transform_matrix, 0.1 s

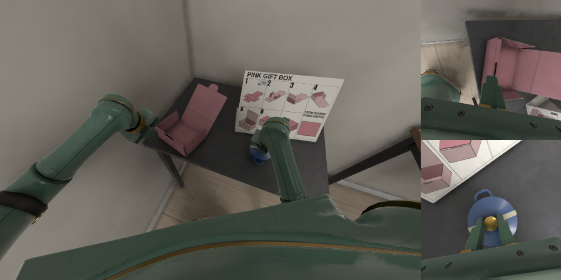R 381 -301 936, 28 -25 -93, -66 -75 0, 24. L 480 142 1023, 40 -15 -91, 55 -75 36, 0. Base. Camera 107 -14 1461, 56 -11 -82, -19 -98 0
right matrix: 0.693 -0.664 0.281 0.381 -0.615 -0.748 -0.250 -0.301 0.376 0.000 -0.927 0.936; gripper: 0.024
left matrix: 0.734 0.551 0.396 0.480 0.643 -0.752 -0.146 0.142 0.217 0.362 -0.907 1.023; gripper: 0.000
base: 0.000 0.000 0.000

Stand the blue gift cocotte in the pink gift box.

right matrix: 0.692 -0.664 0.283 0.380 -0.615 -0.748 -0.251 -0.300 0.379 0.000 -0.926 0.944; gripper: 0.001
left matrix: 0.734 0.551 0.396 0.480 0.643 -0.752 -0.146 0.142 0.217 0.362 -0.906 1.023; gripper: 0.001
